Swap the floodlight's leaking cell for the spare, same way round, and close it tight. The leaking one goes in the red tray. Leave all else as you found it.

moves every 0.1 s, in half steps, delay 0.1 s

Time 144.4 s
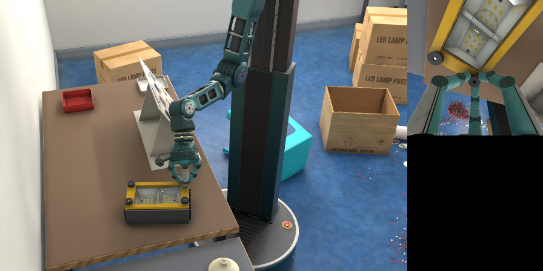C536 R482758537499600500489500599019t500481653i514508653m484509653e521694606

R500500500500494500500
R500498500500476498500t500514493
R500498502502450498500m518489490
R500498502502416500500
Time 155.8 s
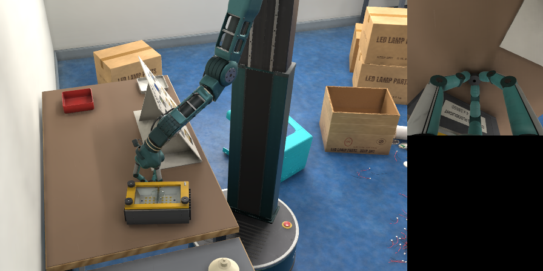C536 R452778559500600500599500515019t500480652i515509652m486508651e512691602

Rt500498500i501501500m499501500
Rt500498500i501501500m498501500
Rt500495500i506503500m494504500
Rt500492500i507504500m492505501
Rt500492500
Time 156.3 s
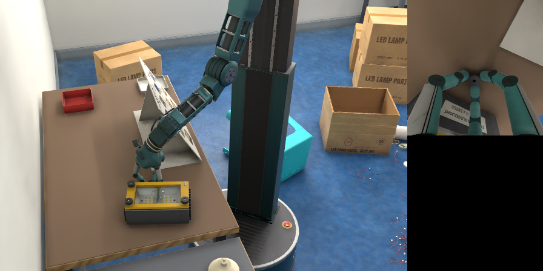C536 R452778559500600500599500515027t500476653i518511652m483510652e512691602

Rt500494500
R500496500t500499500i502501500
R498478500500502500500t500503500
R498454496
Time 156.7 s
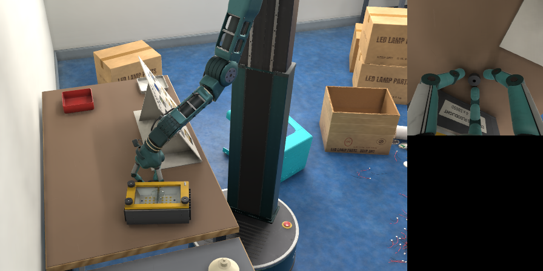C536 R452778559500600500599500515041t500468653i524514652m476514652e512691602

R494424482
R495402468498502500500
R509394454494512506500
R533404445488528512500
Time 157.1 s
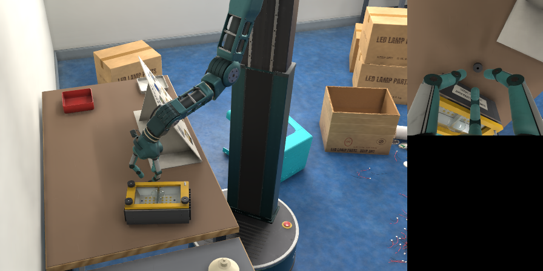C536 R451763555499600499599501514039t500472652i525514652m476514652e514692604

R575438447480550510500
R609470454474570505500
R627492460472580499500
R629500462468582495500
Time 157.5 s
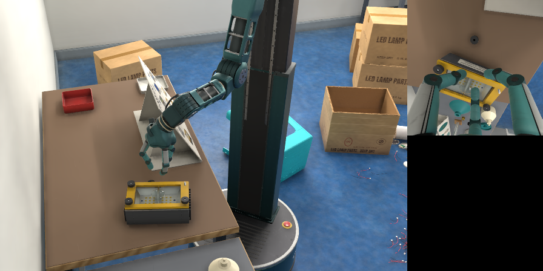C536 R464749545491599488598507481039t500472653i525514652m476514652e523694604

R627504462466580487500
R627504462464578481500
R625502462465576473500
R627502464463574465500
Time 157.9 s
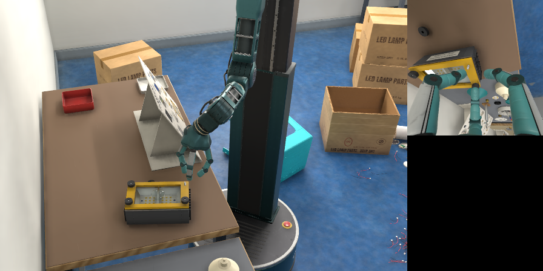C536 R491749536485594471571490431039t500472652i525514652m476514652e530695604

R627502464463572457500
R627504464467570451500
R625504464477568446500
R627502460491568442500
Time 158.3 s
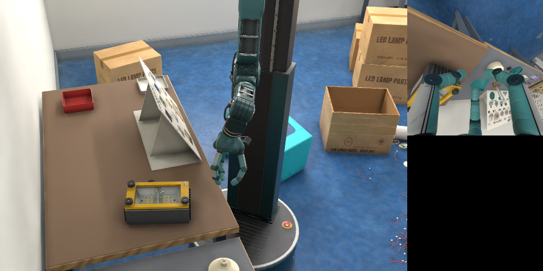C536 R517749528490588453521456413039t500472652i525514652m476514652e534695605

R627500456513570444500
R627502458533572449500
R623504474543570459500
R612508494549562473500
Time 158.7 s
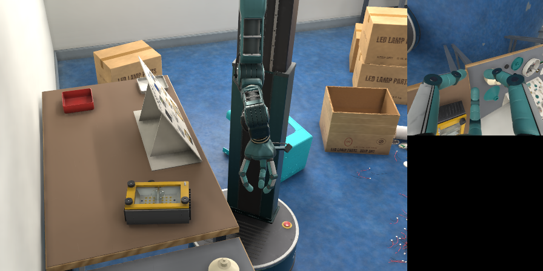C536 R544749520500592460461464416039t500472652i525514652m476514653e537692594

R582510520552542491500
R545510535552522503500
R517508528534508503500
hold
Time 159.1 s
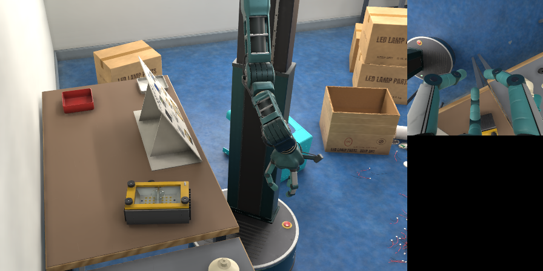C536 R561751523500600494433496426039t500472652i525514652m476514652e542683579

R498502502502500500500
hold
hold
hold
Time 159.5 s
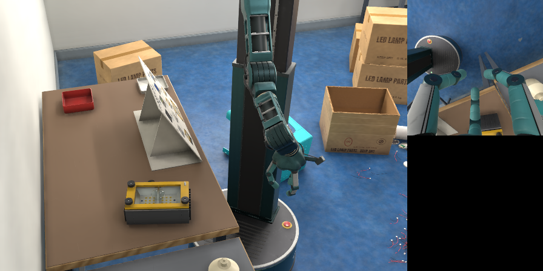C536 R562752525500600500432500427039t500472652i525514652m476514653e543682576

B501500495
B504500485
B507500473
B510500463
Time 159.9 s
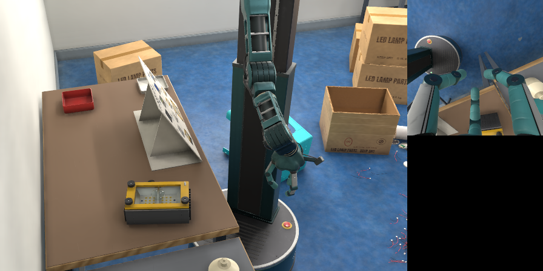C536 R560751524500600500431500428039t500472652i525514652m476514653e541682576

R496500498 B512499454
B514499444
B516499436
R498500500 B518499431
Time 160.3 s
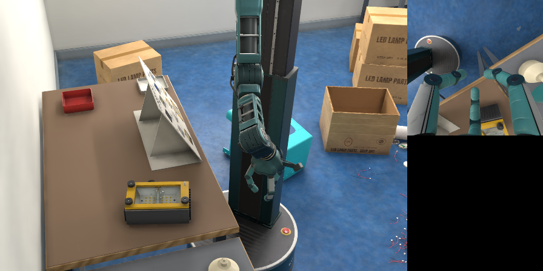C536 R542751519500600500422500437039t500472652i525514652m476514653e530682573

B520499426
B521498421
B521498417
R498500501 B521498417
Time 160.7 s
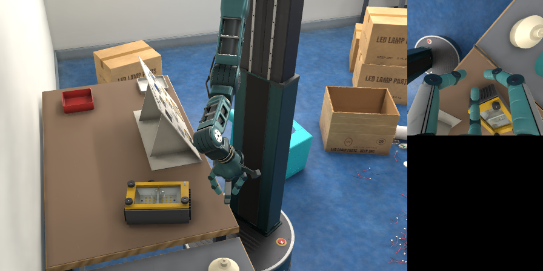C536 R511751515500600500411500455039t500472652i525514652m476514653e511682571

B521498418
B521498420
B520498424
B519499429
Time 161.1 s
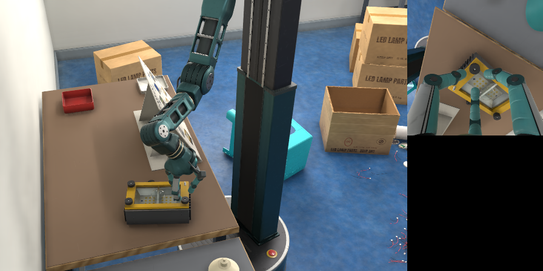C536 R476752520500600500402500478039t500472652i525514652m476514652e490682573

B517499435
B515499441
B513499448
R503498500 B511499459
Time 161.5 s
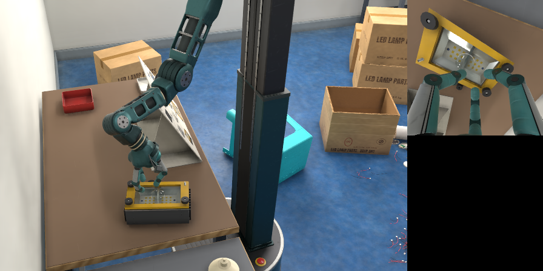C536 R449752529500600500400500497039t500472652i525514652m476514652e473682579

B508499469
B505500480
B502500490
R504500498
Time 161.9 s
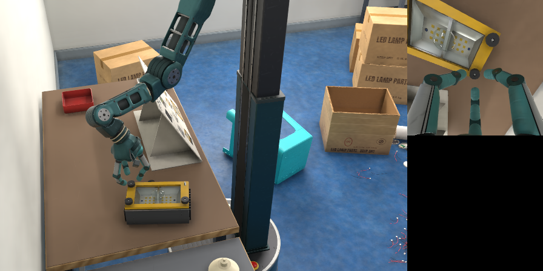C536 R437752536500600500400500507039t500472652i525514652m476514652e466682583

hold
hold
hold
hold
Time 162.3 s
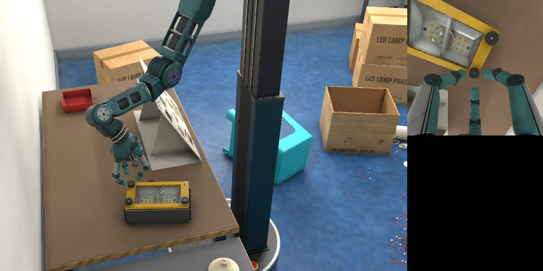C536 R437751536500600500400500508039t500472652i525514652m476514653e465682583

R501516498
R504530498
R504532498
R501526498
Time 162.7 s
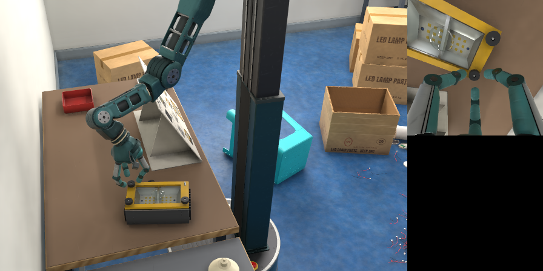C536 R437755536500600500400500508039t500472652i525514652m476514653e465681583

R500516500
hold
hold
hold
